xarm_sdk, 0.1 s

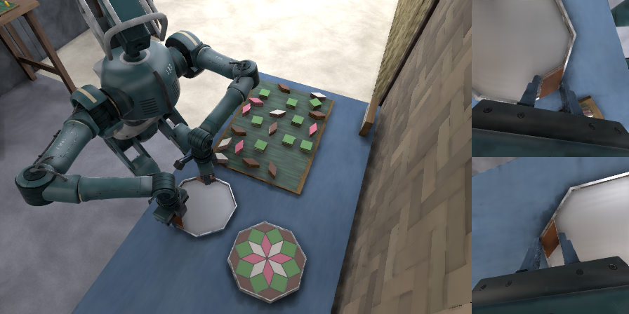R 443 -269 31, 0 0 -100, -19 98 0, 33. L 406 -88 31, 0 0 -100, -82 57 0, 37. Base. Camera 844 -456 902, -38 47 -80, 78 63 0
right.set_servo_cartesian([442.5, -269.2, 30.6, 179.9, 0.1, -169.3])
right.set_gripper_position(254)
left.set_servo_cartesian([406.1, -88.2, 30.7, -179.9, -0.1, -124.4])
left.set_gripper_position(290)
base.move(0.0, 0.0, 0.0)

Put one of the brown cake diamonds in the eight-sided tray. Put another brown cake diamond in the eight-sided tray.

right.set_servo_cartesian([442.5, -269.1, 30.7, 179.9, 0.1, -169.3])
right.set_gripper_position(315)
left.set_servo_cartesian([406.1, -88.3, 30.9, -180.0, -0.1, -124.4])
left.set_gripper_position(315)
